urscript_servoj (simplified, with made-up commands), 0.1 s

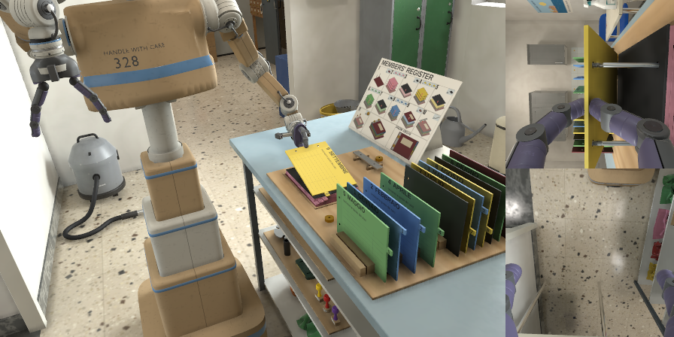R joints 126 7 -126 61 -84 45 44, 470 -217 393, 0 0 -100, 0 100 0, 126, tips 0 -74 146, 0 74 147. L joints -36 24 20 75 -27 54 12, 267 433 93, 97 -26 1, 0 -4 -100, 0, tips 0 6 145, 0 -7 147. Torso joints 653. Base. Camera 1411 -99 679, -85 25 -46, 33 94 -10
right: servoj([2.2002, 0.1274, -2.1981, 1.0617, -1.4592, 0.7898, 0.7756])
right: rq_move(0)
right: set_thumb([0.000, -0.074, 0.146])
right: set_index([0.000, 0.074, 0.147])
left: servoj([-0.6358, 0.4111, 0.3492, 1.3010, -0.4714, 0.9430, 0.2068])
left: rq_move(255)
left: set_thumb([0.000, 0.006, 0.145])
left: set_index([0.000, -0.007, 0.147])
set_torso([0.653])
set_base([0.000, 0.000, 0.0000])

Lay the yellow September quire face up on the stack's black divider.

right: servoj([2.1998, 0.1265, -2.1993, 1.0601, -1.4591, 0.7908, 0.7746])
left: servoj([-0.6284, 0.4123, 0.3417, 1.2884, -0.4698, 0.9489, 0.2022])
left: set_thumb([0.000, -0.019, 0.130])
left: set_index([0.000, 0.036, 0.110])
